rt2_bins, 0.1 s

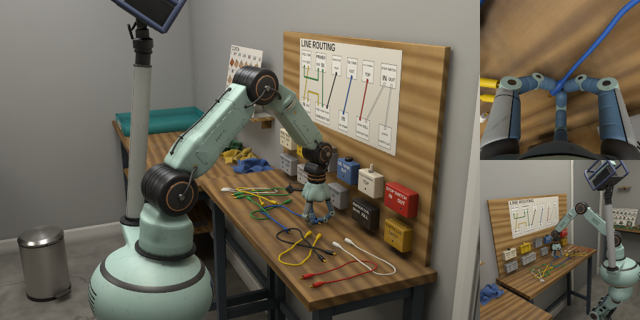R 491 135 0, 0 0 -100, 91 42 0, 11, tips 0 -15 132, 10 8 131, -9 8 130. Base. Camera -278 -1259 714, 33 90 -29, 94 -35 -2

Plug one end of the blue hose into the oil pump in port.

0 128 127 130 128 128 127 255 128 128 128 128 128 128 128 128 128 128 128 128
